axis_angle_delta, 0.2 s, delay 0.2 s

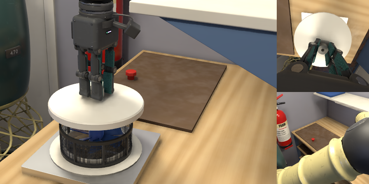R 685 -228 927, 0 0 -100, 0 -100 0, 27. Camera 1095 -802 1242, -44 80 -42, 87 49 4

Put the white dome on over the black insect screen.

position: -0.2 0.0 -0.8; gripper: 0.0
